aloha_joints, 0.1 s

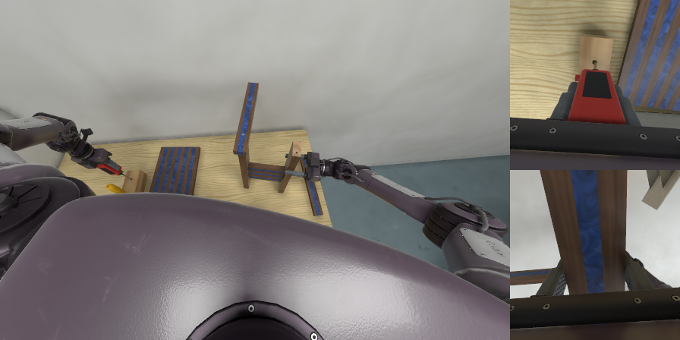R joints 46 35 -92 62 -9 69 37, 457 -32 281, -13 99 0, -99 -13 0, 64. L joints 69 78 -126 47 -39 31 -86, 278 725 211, 0 0 -100, 32 -95 0, 42. Torso joints 923. Base. Camera 115 18 892, 42 11 -90, 25 -97 0
[1.206, 1.356, -2.205, 0.818, -0.688, 0.540, -1.495, 0.38, 0.811, 0.613, -1.605, 1.073, -0.164, 1.201, 0.639, 0.58, 0.923, 0.000, 0.000, 0.000]

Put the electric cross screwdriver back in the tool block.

[1.155, 1.327, -2.200, 0.785, -0.645, 0.567, -1.463, 0.29, 0.815, 0.609, -1.610, 1.074, -0.165, 1.198, 0.636, 0.49, 0.923, 0.000, 0.000, 0.000]
